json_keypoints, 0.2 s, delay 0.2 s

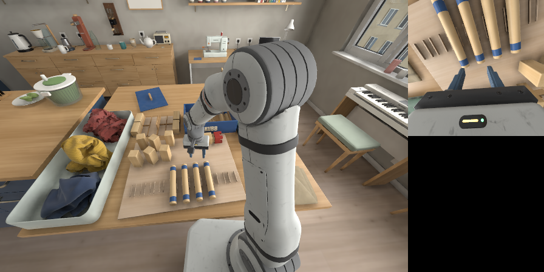R 435 208 963, 0 -2 -100, 3 100 -2, 52. Base. Head 3 46. Camera 4 154 1542, 70 3 -72, 5 -100 0
{"arm": {"points": [434.9, 209.6, 1082.5, 434.1, 171.9, 963.1, 436.4, 243.6, 962.0]}, "base": [0.0, 0.0, 0.000], "head": [0.049, 0.799]}

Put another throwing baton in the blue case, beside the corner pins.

{"arm": {"points": [405.9, 216.0, 1058.0, 413.2, 180.7, 938.1, 398.9, 251.0, 938.0]}, "base": [-0.1, 0.0, 0.000], "head": [0.048, 0.799]}
